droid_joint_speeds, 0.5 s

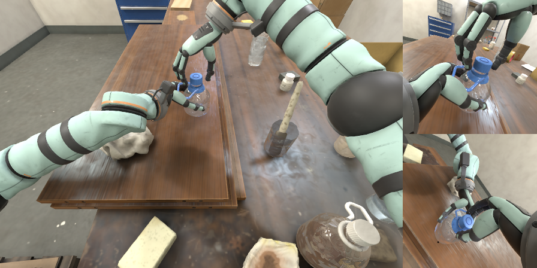R joints 111 28 -45 44 142 -115 -21, 647 3 147, -1 1 -100, -24 97 1, 44, tips 13 11 105, 18 67 106, 3 67 105. L joints 75 48 -45 111 47 -64 134, 646 5 86, 24 -83 -50, -96 -27 0, 62, tips 14 -2 105, 17 -77 106, 4 -78 105. Torso joints 83. Camera 277 -1 384, 64 -2 -77, -2 -100 1

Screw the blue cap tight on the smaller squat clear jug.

[0.03, -0.04, 0.01, -0.11, 0.06, -0.11, -0.08, 0.46, 0.000, 0.000, 0.000, 0.000, 0.000, 0.000, 0.000, 0.000, 0.000, 0.00, 0.00, 0.00, 0.00, 0.00, 0.00, 0.00, 0.41, 0.000, 0.000, 0.000, 0.000, 0.000, 0.000, 0.000, 0.000, 0.000, 0.000]
